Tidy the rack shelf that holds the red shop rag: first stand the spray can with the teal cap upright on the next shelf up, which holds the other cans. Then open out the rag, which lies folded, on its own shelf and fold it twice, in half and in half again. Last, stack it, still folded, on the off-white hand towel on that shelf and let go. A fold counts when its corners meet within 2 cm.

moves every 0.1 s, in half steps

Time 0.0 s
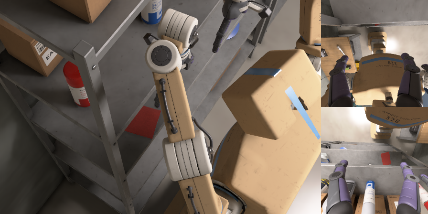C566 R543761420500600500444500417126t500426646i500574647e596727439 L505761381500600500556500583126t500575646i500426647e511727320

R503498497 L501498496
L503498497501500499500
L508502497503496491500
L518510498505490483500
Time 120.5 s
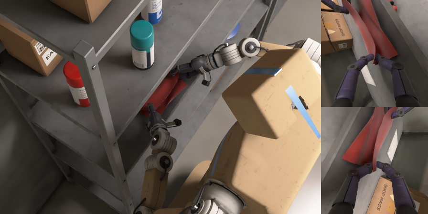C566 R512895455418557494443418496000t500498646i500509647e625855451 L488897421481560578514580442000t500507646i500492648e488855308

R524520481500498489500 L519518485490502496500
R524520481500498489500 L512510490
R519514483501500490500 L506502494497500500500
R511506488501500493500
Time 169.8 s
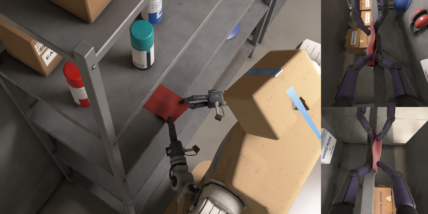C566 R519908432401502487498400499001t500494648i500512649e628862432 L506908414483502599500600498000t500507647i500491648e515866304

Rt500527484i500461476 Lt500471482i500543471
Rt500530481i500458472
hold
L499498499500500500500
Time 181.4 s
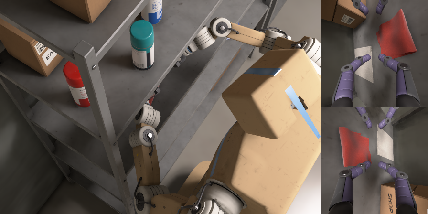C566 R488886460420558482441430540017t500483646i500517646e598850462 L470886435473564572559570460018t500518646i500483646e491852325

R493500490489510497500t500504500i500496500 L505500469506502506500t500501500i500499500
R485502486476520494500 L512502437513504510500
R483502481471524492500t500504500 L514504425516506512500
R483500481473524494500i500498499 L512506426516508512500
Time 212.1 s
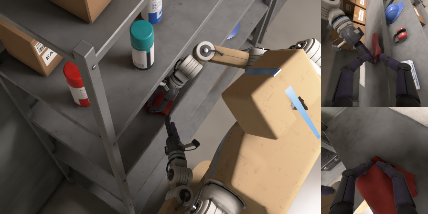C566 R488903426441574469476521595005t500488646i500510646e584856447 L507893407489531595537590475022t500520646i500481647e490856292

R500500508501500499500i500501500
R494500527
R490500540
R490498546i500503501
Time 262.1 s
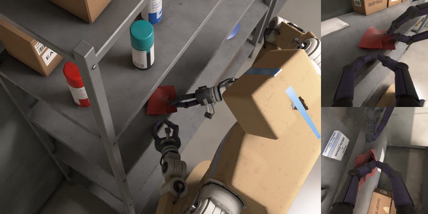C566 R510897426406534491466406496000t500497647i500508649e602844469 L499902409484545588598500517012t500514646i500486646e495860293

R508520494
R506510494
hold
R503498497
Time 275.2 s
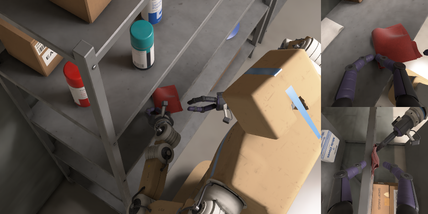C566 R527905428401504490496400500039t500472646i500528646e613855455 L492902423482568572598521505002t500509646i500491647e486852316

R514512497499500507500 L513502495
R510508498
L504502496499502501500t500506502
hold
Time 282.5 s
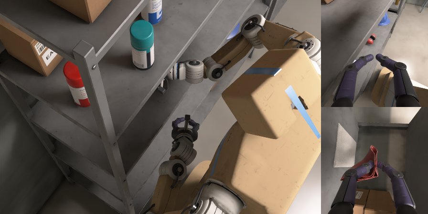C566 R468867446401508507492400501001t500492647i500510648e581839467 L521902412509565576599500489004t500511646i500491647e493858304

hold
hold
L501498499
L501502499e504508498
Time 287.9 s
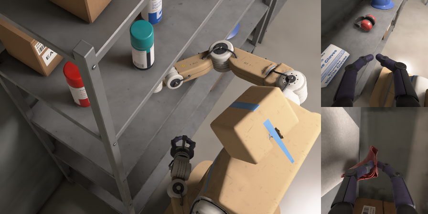C566 R435887459406512531489401504001t500492647i500510648e554870461 L520952412508565576599500489004t500511646i500491647e522917301

R493516466497502489500t500514493i500480490
R495514468497502489500
R495512468497502489500
R495510468495504487500
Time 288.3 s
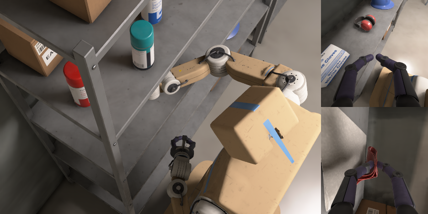C566 R433890453407519531482402506001t500491647i500510648e551871457 L520952412508565576599500489004t500511646i500491647e522917301

R495510468495504485500
R496510466494502483500
R496512469492502482500
R496512472494502480500
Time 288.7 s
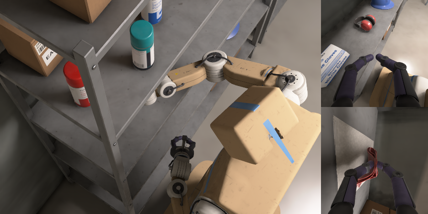C566 R432894445412534532468406512001t500491647i500510648e548871452 L520952412508565576599500489004t500511646i500491647e522917301

R496510472494502480500t500516493i500478490
R498508476492502482500t500515493i500479490
R498508479492504482500
R499508480494504483500
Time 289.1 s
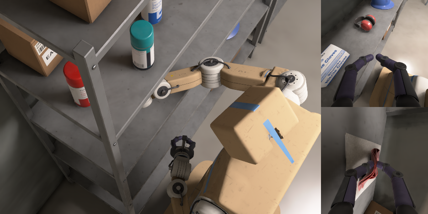C566 R431897440418547532456412517001t500491647i500510648e544870445 L520952412508565576599500489004t500511646i500491647e522917301

R501504487497502489500t500516492i500478489
R503500497498500496500t500515493i500480490
hold
hold
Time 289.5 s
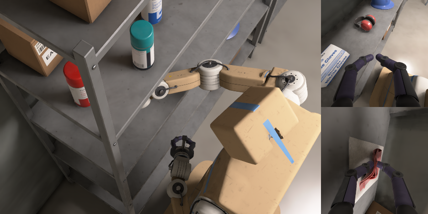C566 R431898439420550532453413518001t500491647i500510648e542869442 L520952412508565576599500489004t500511646i500491647e522917301

hold
hold
R503494500
R504494501
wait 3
Rt500513494i500482492
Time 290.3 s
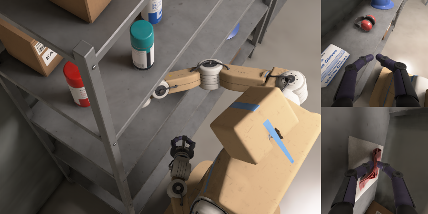C566 R431898440420550532453413518001t500491647i500510648e542869443 L520952412508565576599500489004t500511646i500491647e522917301

R504494498t500503497i500493496
R504492498t500493498i500505498
R503492500t500490499i500509499
Rt500489500i500511500
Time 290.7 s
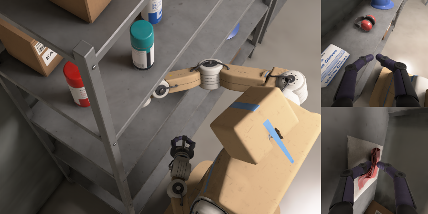C566 R431897440420550532453413518014t500484646i500515646e542869443 L520952412508565576599500489004t500511646i500491647e522917301

Rt500494501i500507501
Rt500498500
Rt500501500
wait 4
R511496497
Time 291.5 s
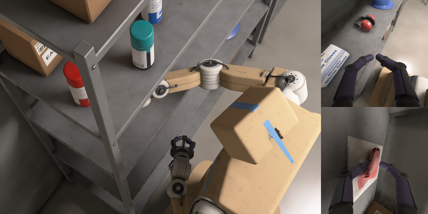C566 R431897440420550532453413518022t500481646i500519647e542869443 L520952412508565576599500489004t500511646i500491647e522917301

R521494492
R525496491e509506514
R525496491e509504514
R525496491
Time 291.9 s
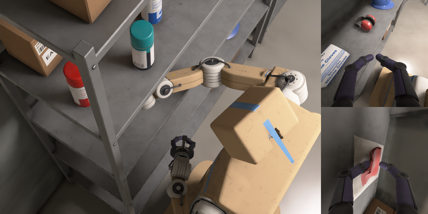C566 R436896438419550532454413518022t500481646i500519647e545871446 L520952412508565576599500489004t500511646i500491647e522917301

R528496491
R531494488
R532492489
R537490491500498500500
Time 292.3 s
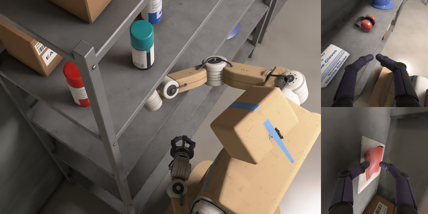C566 R442896436419550532454413518022t500481646i500519647e548874449 L520952412508565576599500489004t500511646i500491647e522917301

R541486489500496500500
R545480490500496500500
R545480493500496500500
R530486495
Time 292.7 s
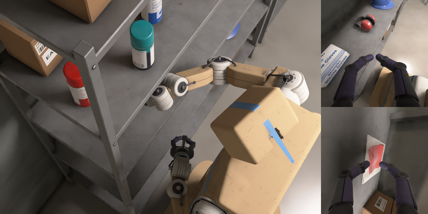C566 R451892434418550529453413517022t500481646i500519647e553880452 L520952412508565576599500489004t500511646i500491647e522917301

hold
R501496499
hold
R501496499497500500500t500505500i500495500
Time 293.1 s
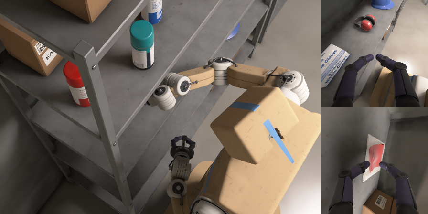C566 R452892434418550529453413517022t500481646i500519647e553881452 L520952412508565576599500489004t500511646i500491647e522917301

R500492503486504506500
R497490506475508509500t500505500i500494500
R496488507468510511500i500497500
R496486504468510511500t500506498i500491497
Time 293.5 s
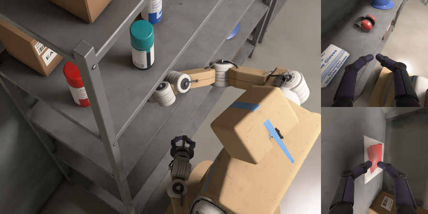C566 R451891435417550525458415530011t500486646i500514647e555884450 L520952412508565576599500489004t500511646i500491647e522917301

R496488504469510512500t500501500i500498500e506512497
R497488506468510514500t500507497i500490496e507510498
R496488507468510514500t500499501i500502501
R494488506466510512500t500499501i500502501
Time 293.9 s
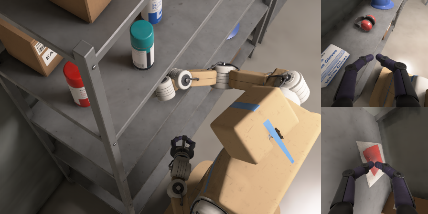C566 R450889436415548520468422553000t500491644i500507645e556887449 L520952412508565576599500489004t500511646i500491647e522917301

R494490506468510511500
R493492504469510509500
R490496505468512508500
R487498505468512508500
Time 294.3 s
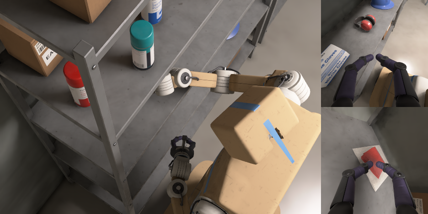C566 R447887437412546514480438575005t500489646i500511646e556890445 L520952412508565576599500489004t500511646i500491647e522917301

R487500505466512507500
R487500505468512505500
R486500506468512505500
R486502506466512507500
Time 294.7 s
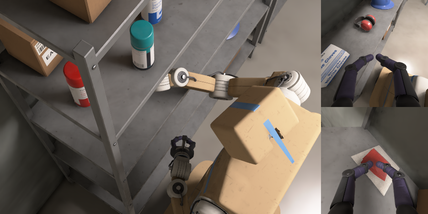C566 R444888439412546511489459590005t500489646i500511646e555891440 L520952412508565576599500489004t500511646i500491647e522917301

R487500505469512506500
R487500505469512506500e493498487
R485502505468512505500
R483502506468510505500
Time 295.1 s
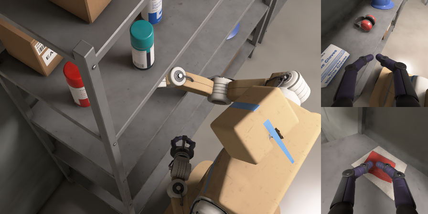C566 R440889440411544507499482598005t500489646i500511646e553891436 L520952412508565576599500489004t500511646i500491647e522917301

R479504508471510508500
R472506506475510506500
R462508508485504505500
R455510510494500506500
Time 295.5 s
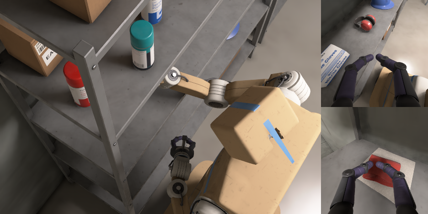C566 R433891442409542504505501600005t500489646i500511646e550888433 L520952412508565576599500489004t500511646i500491647e522917301

R449514513500498506500
R451514511502498504500
R469508506
hold
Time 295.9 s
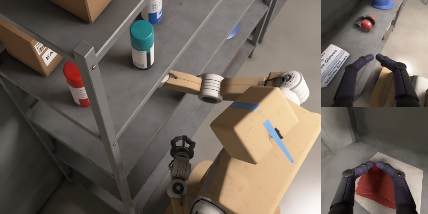C566 R423894444408540503504501600005t500489646i500511646e544879433 L520952412508565576599500489004t500511646i500491647e522917301

R503494500
hold
hold
R499502501
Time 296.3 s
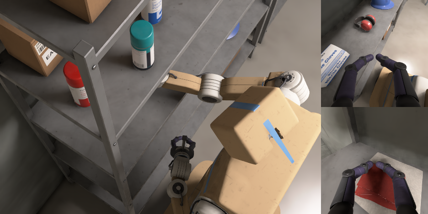C566 R423894444408539503504501600005t500489646i500511646e544879433 L520952412508565576599500489004t500511646i500491647e522917301

R494504503501500501500
R493504504
R493504504
R493506504
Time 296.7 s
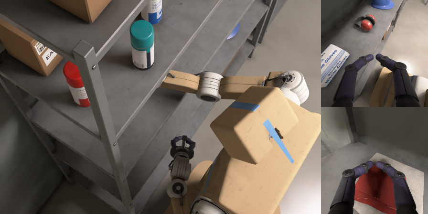C566 R421896445408539503504500600005t500489646i500511646e542876433 L520952412508565576599500489004t500511646i500491647e522917301

R494506503
R499506501
R503506500
R506508500
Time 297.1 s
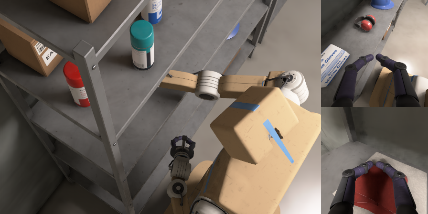C566 R420898446408539503504500600005t500489646i500511646e541874433 L520952412508565576599500489004t500511646i500491647e522917301

R507510498
R510510498
R511508497
R511510497
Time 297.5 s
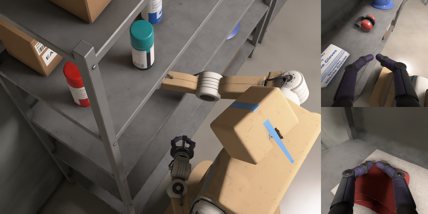C566 R421901445408539503504500600005t500489646i500511646e542876433 L520952412508565576599500489004t500511646i500491647e522917301

R511508497
hold
R506500500
hold
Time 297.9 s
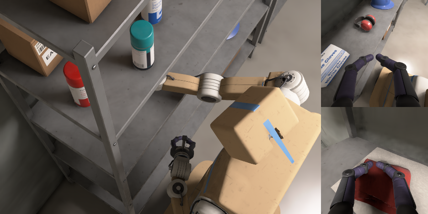C566 R422902445408539503504500600005t500489646i500511646e543878433 L520952412508565576599500489004t500511646i500491647e522917301

hold
R506494497501502499500
R508490497
R507488496
R508486497
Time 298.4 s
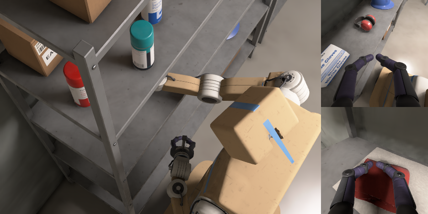C566 R422901445408539505505499600005t500489646i500511646e544879433 L520952412508565576599500489004t500511646i500491647e522917301

R508484497
R508482497
R510480495
R514480494500502500500
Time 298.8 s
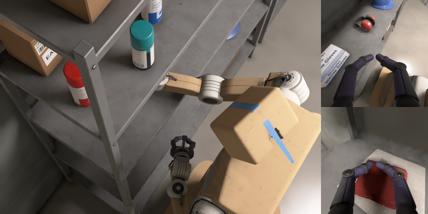C566 R424898444408539504505499600005t500489646i500511646e545881433 L520952412508565576599500489004t500511646i500491647e522917301

R520480491501504499500
R527476487500506497500e511518500
R529474484498508496500
R529476484500508497500
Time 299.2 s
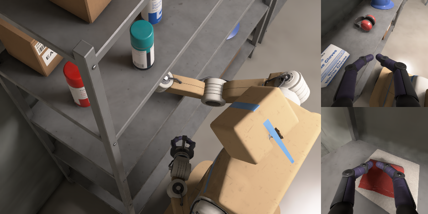C566 R428894442409541508509500600005t500489646i500511646e548885432 L520952412508565576599500489004t500511646i500491647e522917301

R519486488500506497500
hold
hold
R501496501
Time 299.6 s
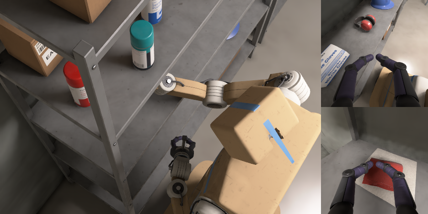C566 R431892441410543511512499599005t500489646i500511646e548887431 L520952412508565576599500489004t500511646i500491647e522917301

R508494500t500494500i500506500
R535488495500498506500t500482500i500518500
R563482491502496510500t500473500i500529500
R580480491500494511500t500475500i500526500
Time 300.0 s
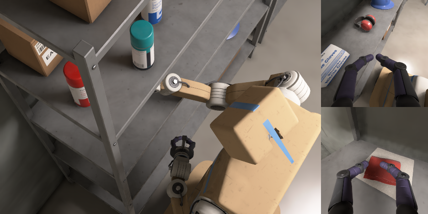C566 R437890440409539510510499599037t500472646i500526647e554893431 L520952412508565576599500489004t500511646i500491647e522917301

R580480494502494513500i500517500
R581480496509492511500e557548504
R581482499517490511500e558540511
R578484502521490509500t500499500e558534511
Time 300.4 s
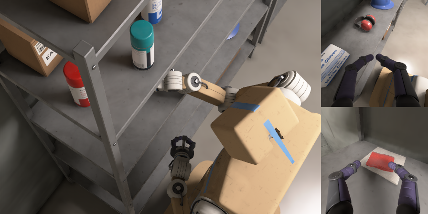C566 R455886439405531507505494600068t500457646i500542647e567904431 L520952412508565576599500489004t500511646i500491647e522917301

R579484506523490511500e560530513
R579484506523488511500e561526520
R579484506524488512500
R582486506524488512500
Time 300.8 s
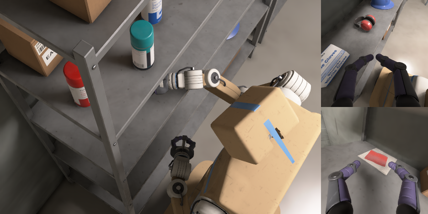C566 R471883441403522504499477597069t500457646i500542647e580910434 L520952412508565576599500489004t500511646i500491647e522917301

R582486506523488511500
R579484506524488509500
R574486504521490509500
R547490500514492505500
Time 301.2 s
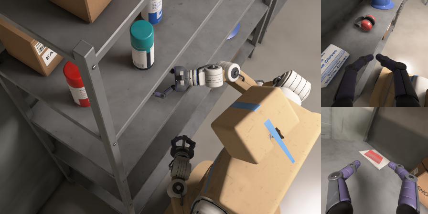C566 R487880442401515501495462592069t500457646i500542647e596912442 L520952412508565576599500489004t500511646i500491647e522917301

hold
hold
hold
hold
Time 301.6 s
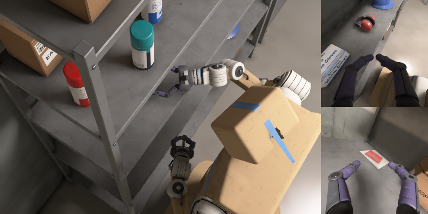C566 R490880442401514499493458590069t500457646i500542647e598911444 L520952412508565576599500489004t500511646i500491647e522917301

hold
hold
R501498496
hold
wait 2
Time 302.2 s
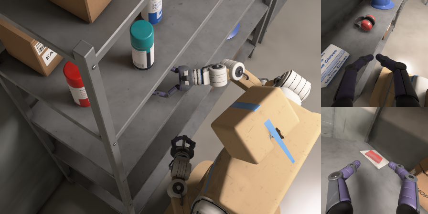C566 R490880442401514499493458590069t500457646i500542647e598912443 L520952412508565576599500489004t500511646i500491647e522917301

hold
hold
hold
hold
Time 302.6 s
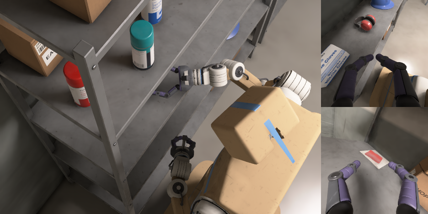C566 R490880442401514499493458590069t500457646i500542647e598912443 L520952412508565576599500489004t500511646i500491647e522917301

done
